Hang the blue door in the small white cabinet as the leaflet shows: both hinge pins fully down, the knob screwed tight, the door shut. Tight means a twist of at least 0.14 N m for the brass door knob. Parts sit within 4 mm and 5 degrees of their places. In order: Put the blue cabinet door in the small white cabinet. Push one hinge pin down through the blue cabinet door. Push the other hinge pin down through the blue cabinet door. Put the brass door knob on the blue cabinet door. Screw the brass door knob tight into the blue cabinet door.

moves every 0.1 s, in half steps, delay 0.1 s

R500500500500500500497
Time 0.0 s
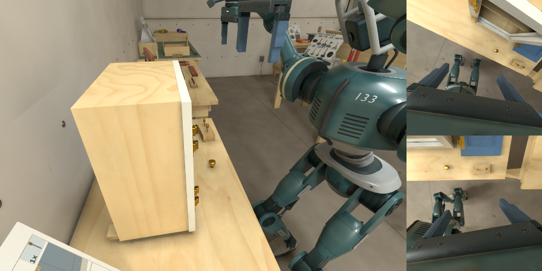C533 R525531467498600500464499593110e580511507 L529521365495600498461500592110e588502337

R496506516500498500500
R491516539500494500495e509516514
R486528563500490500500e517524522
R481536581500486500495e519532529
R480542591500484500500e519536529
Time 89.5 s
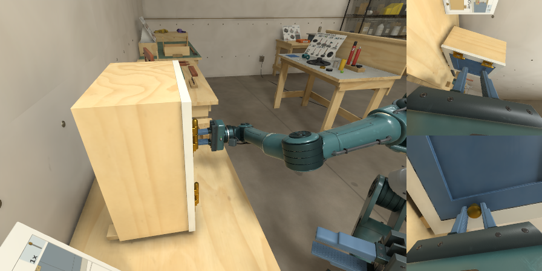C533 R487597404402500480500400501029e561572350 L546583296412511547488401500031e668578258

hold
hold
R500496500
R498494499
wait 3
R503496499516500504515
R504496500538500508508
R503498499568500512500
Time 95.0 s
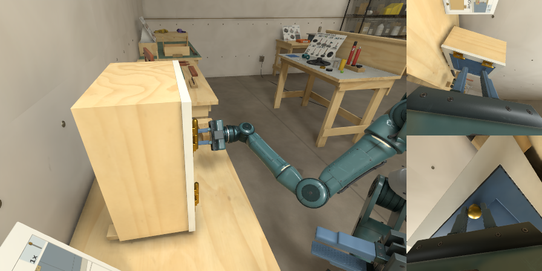C533 R486604408401503484512576436030e583616357 L546583296412511547488401500031e668578258

R500492496389500482500
R499494497391500483500
R499496497390500480500
R499498497390500480500
R499496497390500480500
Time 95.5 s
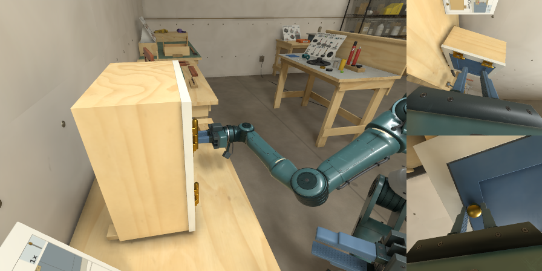C533 R487602404402503482517483403029e572600348 L546583296412511547488401500031e668578258

R499496497390500480500
R499496497390500480500
R499496497389500482500
R499496497389500482500
R499496497398500481500
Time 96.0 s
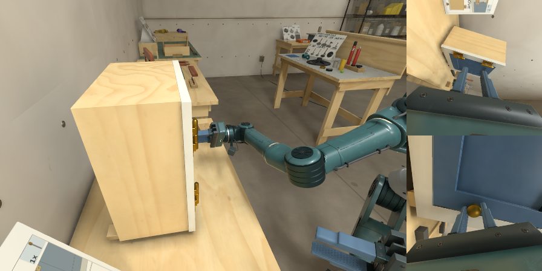C533 R487598404402501481506406465029e563580348 L546583296412511547488401500031e668578258

R500496496435500490500
R500494496475500497500
hold
hold
R501498498500500500500
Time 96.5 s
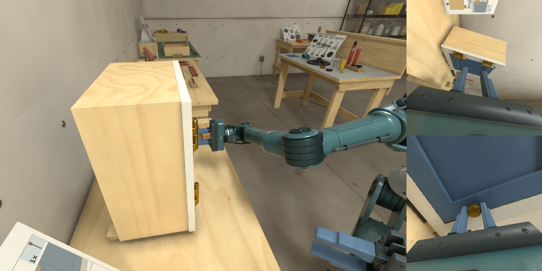C533 R487597405402500481497401515029e561570350 L546583296412511547488401500031e668578258

hold
hold
R501498498
R500500500500500500500
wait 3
R501498498510500502515
R499496497549498511508e503512497
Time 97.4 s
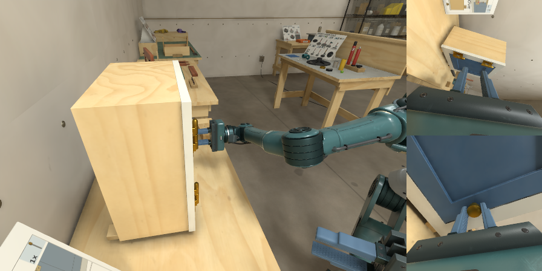C533 R487597405402500482497401516029e561569350 L546583296412511547488401500031e668578258

R499494497590498516500
R498498499609498519500
R500498500610500520500e526586482
R500498500610500521500
R500500500610500521500
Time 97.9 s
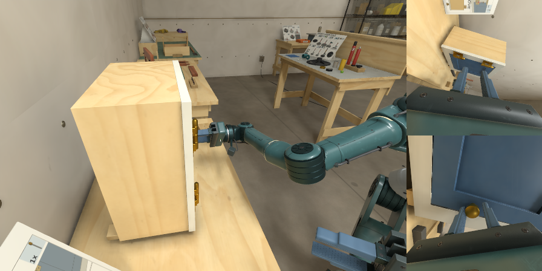C533 R487599403402502481509417445038e564582347 L546583296412511547488401500031e668578258

R499498502608500521500
R500500500609500519500
R500500500610500520500
R502500501610500521500
R501500498608498521500
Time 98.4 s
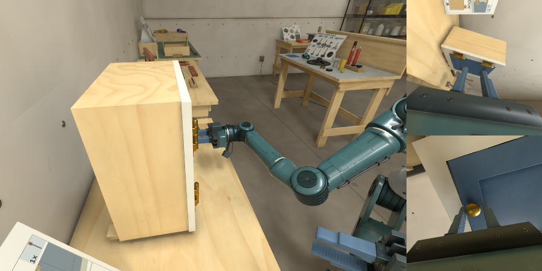C533 R487602405402503483518506402037e573602349 L546583296412511547488401500031e668578258

R500500500609500519500
R500502500610500520500
R502500501610500520500
R502500501610498521500
R500500500610498521500
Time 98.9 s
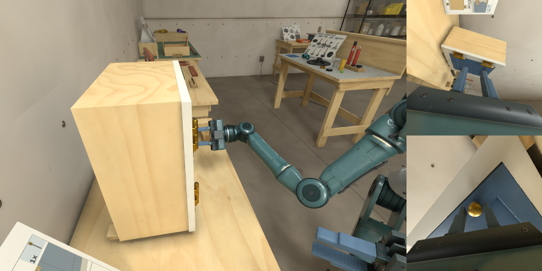C533 R486603408401502485509589455037e584617358 L546583296412511547488401500031e668578258

R499500502609500519500e536530546
R500500500609500519500
R500498500610500520500
R502498501610500521500
R502498501610498521500e534516556
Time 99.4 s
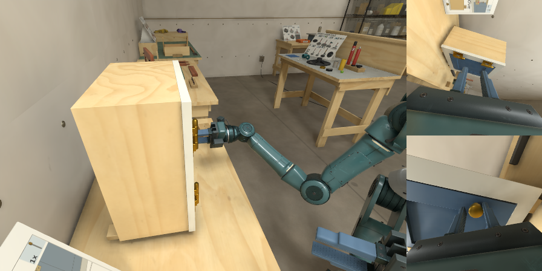C533 R486600411401500485492586551037e595626371 L546583296412511547488401500031e668578258

R500500500610498520500
R500500500610500520500
R500500500595500516489
R500500500520500504500
R500500500438500489500
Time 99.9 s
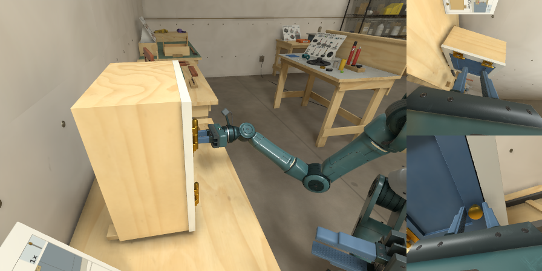C533 R486597410401499483483504599037e603628387 L546583296412511547488401500031e668578258

R499502497395500483500e467496436
R500500496388500480500
R500500494386500479496
R501500492385500481500
R499498491385498481500e459476435
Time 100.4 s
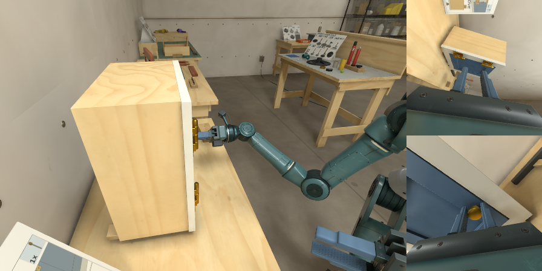C533 R486600412401500486490574566030e597627375 L546583296412511547488401500031e668578258

R500498489385498481500
R500496489385498481500
R500496489387498482500
R498494493387498482500
R498494493385500481500
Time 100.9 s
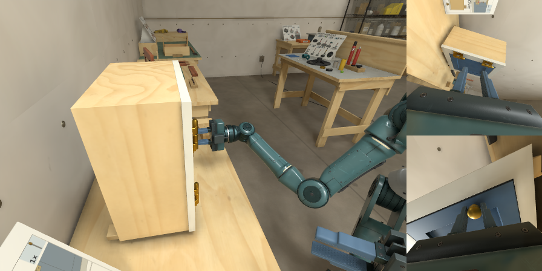C533 R486603410401502485506596471029e586619360 L546583296412511547488401500031e668578258

R500492494385500481500
R500492494386500483500e456438459
R500492496386500483500
R500494496385500481500
R500494496385500481500
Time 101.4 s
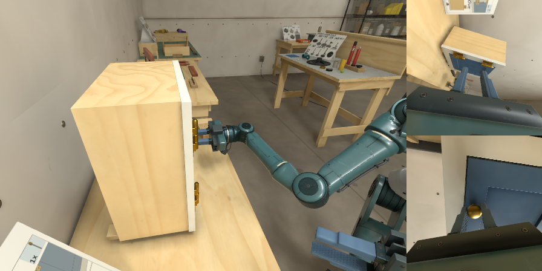C533 R487603406401503483517523404029e575605350 L546583296412511547488401500031e668578258

R500494496387500482500
R500494496389500482500
R501494496389500482500
R501496498389500482500
R501496498390500480500
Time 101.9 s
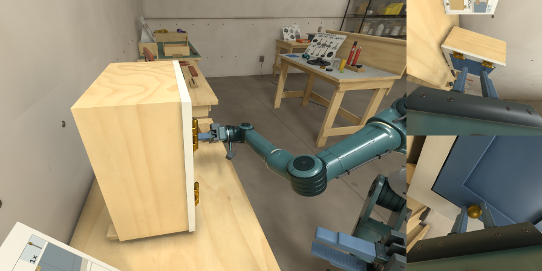C533 R487600403402502481513435425029e566586347 L546583296412511547488401500031e668578258

R501496498390500480500
R501496498397500483500
R501496498435500490500
R501496498475498497500
hold
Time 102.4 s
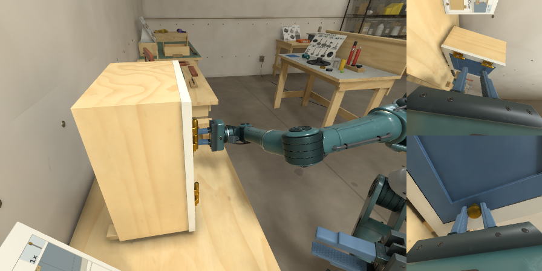C533 R487597405402500481497401514029e560568351 L546583296412511547488401500031e668578258

hold
R499496497544500509514e501504496
R499496497586500516508
R500498500604500519500
R501500503604500519500e523582481
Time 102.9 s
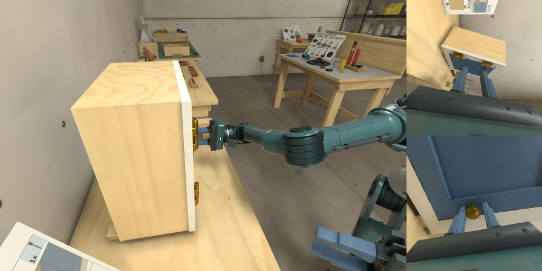C533 R487597403402500480503401486038e561570350 L546583296412511547488401500031e668578258

R499500502602500519500
R500500500602500519500
R500500500604500519500
R502500501604500519500
R502500501604500519500
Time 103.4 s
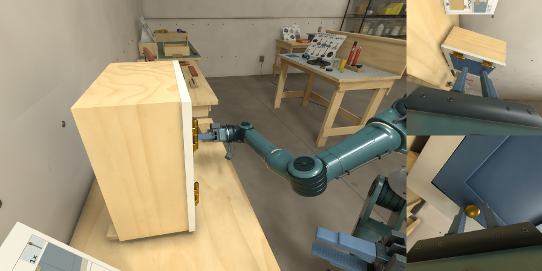C533 R487600403402502481516456412037e568591347 L546583296412511547488401500031e668578258

R500500500602500519500
R500500500602500519500
R500500500602500519500
R500500500604498519500
R500500500604498519500
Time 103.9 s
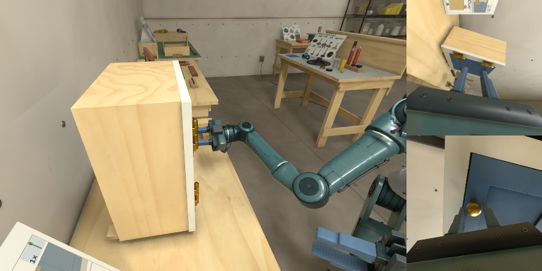C533 R486603406401503484516549415037e577608351 L546583296412511547488401500031e668578258

R500500500602500519500
R500500500602500519500
R500500500604498519500
R501500503590498518463
R501498503516500504500e503500503
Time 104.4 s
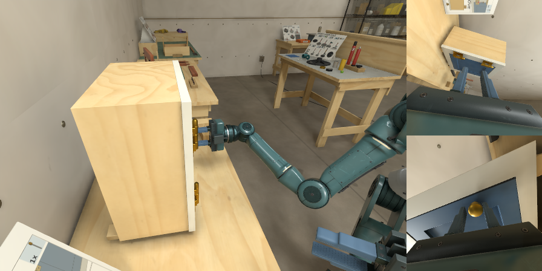C533 R486602409401502485503600492038e588621362 L546583296412511547488401500031e668578258

R501496503437502490500
R499494502399502484500
R499496502391500481500
R500496500391500481500
R500496500391502481500
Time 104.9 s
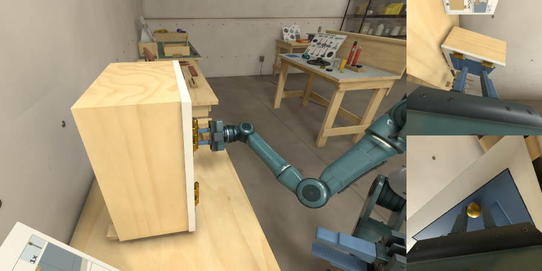C533 R486603408401502484510586451029e583616357 L546583296412511547488401500031e668578258

R500496500391502481500
R500498500393500482500e459436469
R499498497391500481500
R499498497391500481500
R499498497393500482500
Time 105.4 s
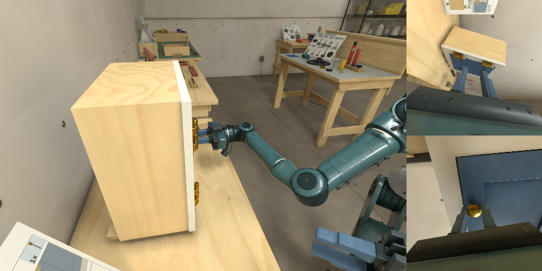C533 R487602405402503482518503402029e572600349 L546583296412511547488401500031e668578258

R499498497393500482500
R498498495391500481500
R498498495400500482500
R498498493436500488500
hold
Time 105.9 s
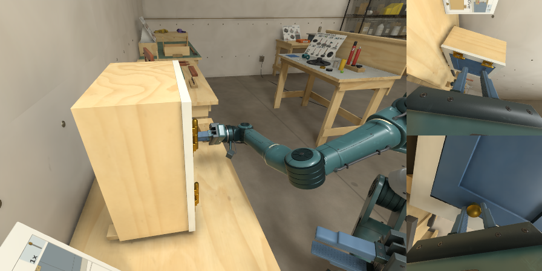C533 R487599404402501481510418444029e564582348 L546583296412511547488401500031e668578258

hold
hold
R498498493492498499500
R498498493474498494500
R497498492464498494500
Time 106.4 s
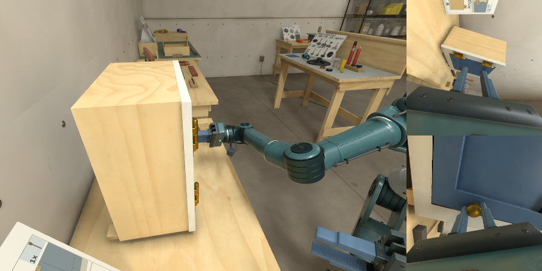C533 R486599404402501481508411455029e563579348 L546583296412511547488401500031e668578258

R497496492460498493500
R497496492468498494500
R495496491484498498500
hold
R497496492
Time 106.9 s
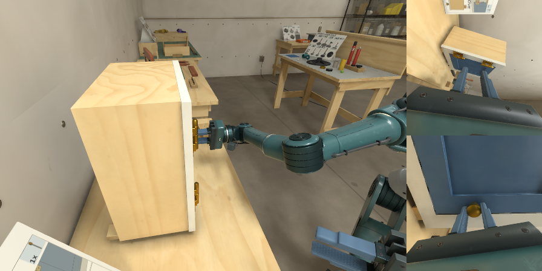C533 R486598405402500481503402482029e561573350 L546583296412511547488401500031e668578258

hold
hold
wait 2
R497496492490498498500
R497496492474500496500
R495496491462500494500
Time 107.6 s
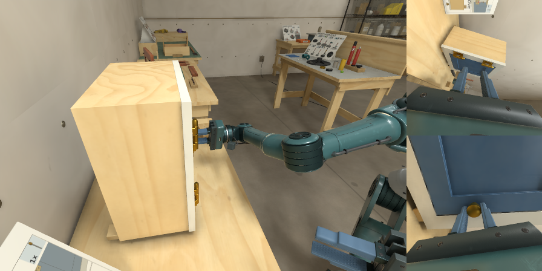C533 R486598405402500481502401487029e561573350 L546583296412511547488401500031e668578258

R497496492458498492500
R497496492467498496500
R497496492484498498500
hold
hold
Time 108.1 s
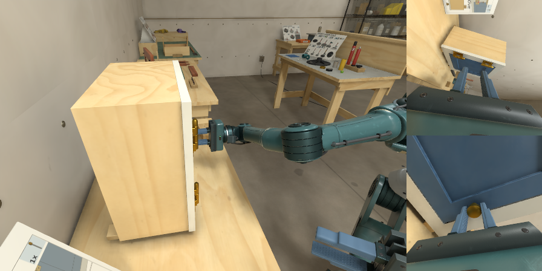C533 R486597405402500481497401513029e560567352 L546583296412511547488401500031e668578258

R496496494
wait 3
R499498497502500501523e499494502
R501496496e498486506
R522496498e497476507
R547500506e496470511
R568502512e494470515
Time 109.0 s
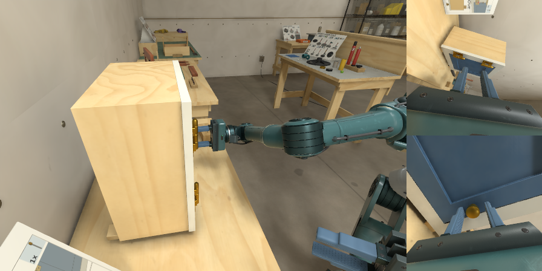C533 R488596404402500481498401513047e560564352 L546583296412511547488401499031e668577258

R579502512
R573498511
R558496510
R534496507
hold
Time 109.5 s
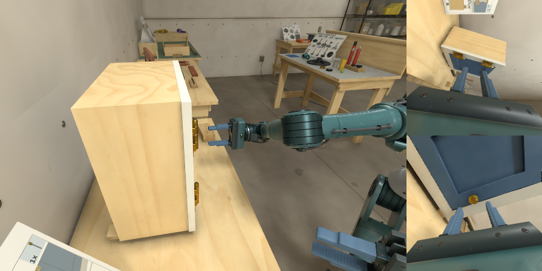C533 R507596408402500482498401513052e559560355 L546583296412511547488401500031e668578258

hold
hold
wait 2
R499504502
hold
hold
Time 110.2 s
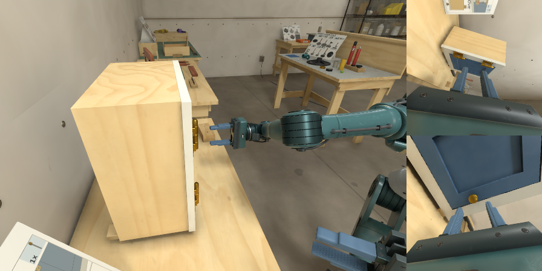C533 R507596408402500481498401513052e559560355 L546583296412511547488401500031e668578258

hold
hold
hold
hold
hold
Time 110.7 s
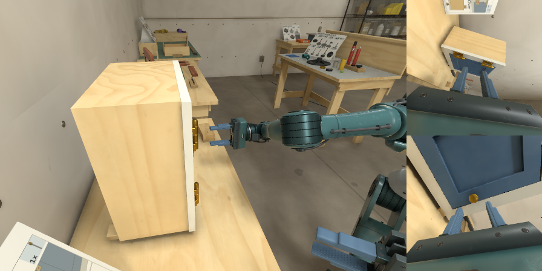C533 R507596408402500481498401513052e559560356 L546583296412511547488401500031e668578258

hold
hold
hold
hold
hold
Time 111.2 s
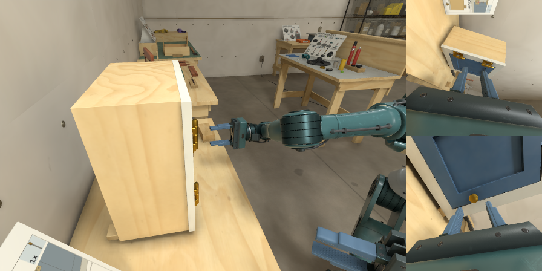C533 R507596408402500481498401513052e559560355 L546583296412511547488401500031e668578258

done
